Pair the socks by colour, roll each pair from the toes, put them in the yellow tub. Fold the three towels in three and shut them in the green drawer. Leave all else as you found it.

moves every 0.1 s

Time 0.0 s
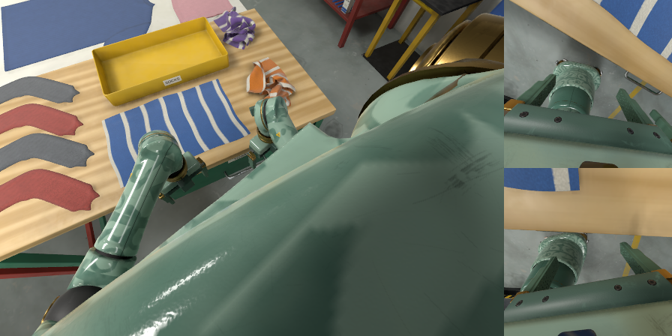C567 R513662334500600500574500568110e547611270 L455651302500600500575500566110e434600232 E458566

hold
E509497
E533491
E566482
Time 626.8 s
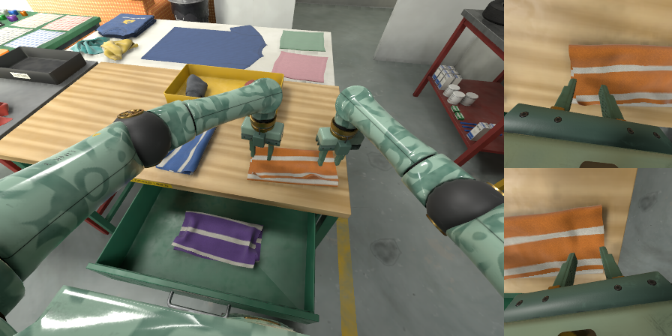C552 R561631357500600500600500505041e581573288 L509630363500600500595500470042e455563316 E510552

R499509500 L503511502
R500508500 L502510501
R500507500 L501509501
R500506500 L501508500
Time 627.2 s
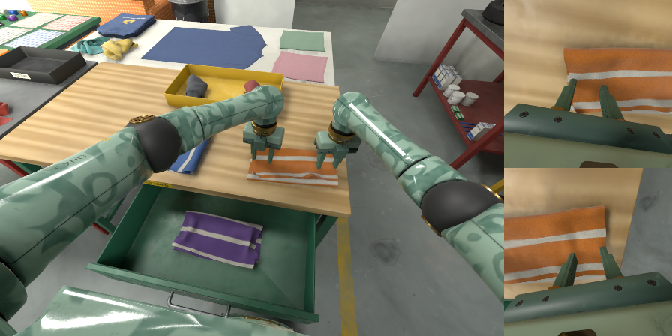C552 R561635357500600500600500505041e579574288 L510635364500600500595500470042e459564314 E510552

R500506500 L501508500
R500506499 L500508500
R500506499 L500507500
R499504500 L500505500
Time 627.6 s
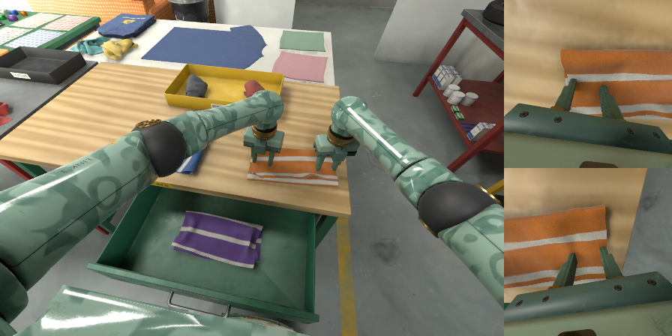C552 R561638358500600500600500505041e578575288 L510638364500600500595500470042e461566313 E510552

R499502499 L500503499
R500503500
L500503500
hold
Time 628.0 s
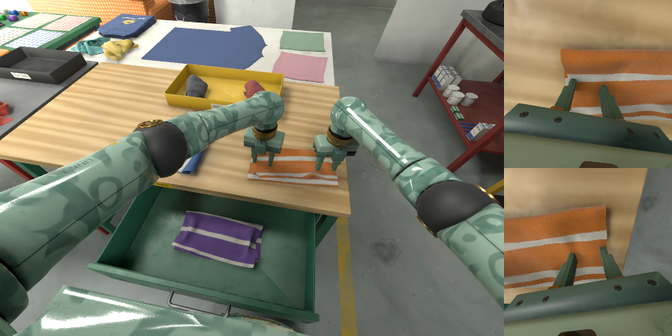C552 R561638358500600501600500505041e578574288 L510638364500600500595500470042e462566313 E510552

hold
R498502500499500500490 L502503499500499500490
R496502500499500500490 L504503499500500500490
R497502500500499501496 L503503499499500499496
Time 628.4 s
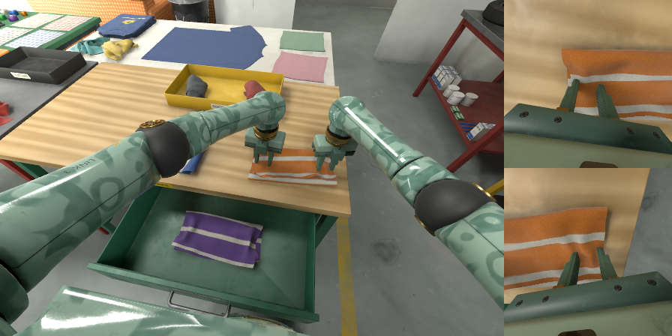C552 R560638358501600500600499505032e577574289 L511638364499600501595501470028e463566313 E510552

hold
hold
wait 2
R498502499500500500490 L503503499500500499490
R496502500500500500490 L505503499500500499490
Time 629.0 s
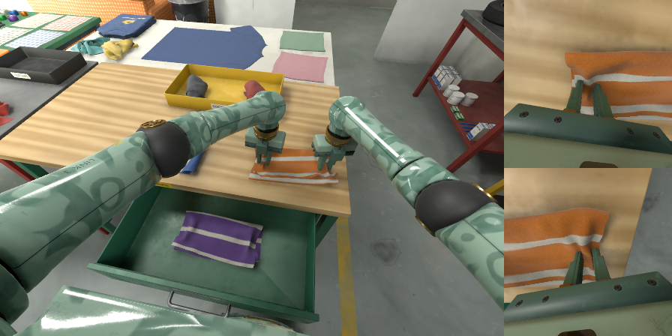C552 R559638358500600501600500506018e577574288 L511638364500600500596500471019e463566313 E510552

R497502500499501500496 L504503499500500500495
L502503499
R499502500500500501496 L501503499499500499500
R500502499500500501497
